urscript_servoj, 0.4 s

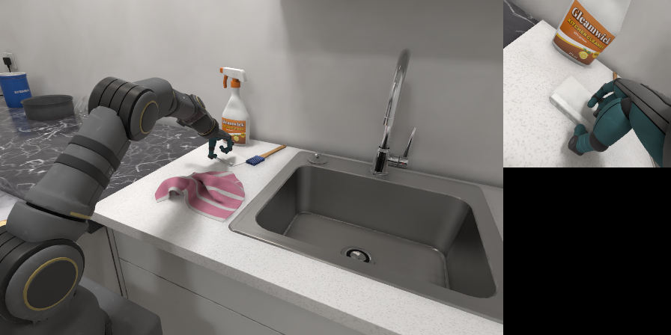R joints 0 44 20 69 -50 40 64, 673 90 927, 9 6 -99, 93 -36 6, 20, tips 14 16 90, 14 62 92, 5 37 62. Torso joints 497. Camera -71 -386 1313, 81 40 -43, 45 -89 2
servoj([0.0007, 0.7721, 0.3435, 1.1958, -0.8703, 0.6907, 1.1109])
rq_move(191)
set_thumb([0.014, 0.016, 0.090])
set_index([0.014, 0.062, 0.092])
set_middle([0.005, 0.037, 0.062])
set_torso([0.497])

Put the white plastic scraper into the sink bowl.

servoj([-0.0215, 0.7927, 0.3068, 1.2247, -0.9037, 0.6392, 1.1681])
rq_move(194)
